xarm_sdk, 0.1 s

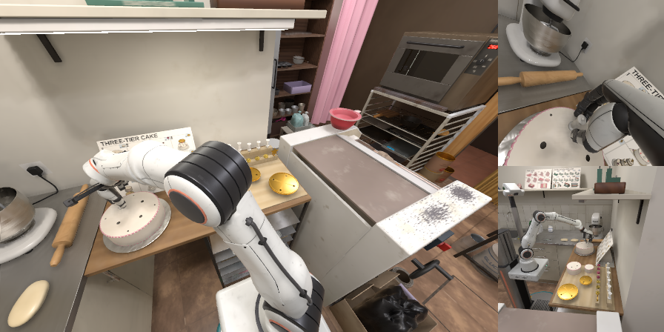R 598 486 1033, 5 4 -100, 81 58 6, 25, tips 21 44 177, 34 93 178, 9 88 177, -14 59 84, -31 57 75. Base. Camera 20 129 1599, 70 -26 -66, -35 -94 0
arm.set_servo_cartesian([597.6, 486.1, 1033.0, 176.4, -0.5, 125.5])
arm.set_gripper_position(154)
arm.move_thumb(20.8, 44.5, 176.5)
arm.move_index(34.1, 92.8, 177.9)
arm.move_middle(9.2, 88.2, 177.4)
arm.move_ring(-14.2, 59.3, 83.5)
arm.move_little(-31.1, 57.0, 75.2)
base.move(0.0, 0.0, 0.0)

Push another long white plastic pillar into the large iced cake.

arm.set_servo_cartesian([597.5, 486.1, 1033.0, 176.3, -0.4, 125.4])
arm.set_gripper_position(274)
arm.move_thumb(21.5, 34.0, 176.5)
arm.move_index(34.0, 99.7, 177.9)
arm.move_middle(9.2, 98.5, 178.1)
arm.move_ring(-14.2, 55.3, 89.5)
arm.move_little(-30.2, 56.5, 80.5)
base.move(0.0, -0.1, 0.0)
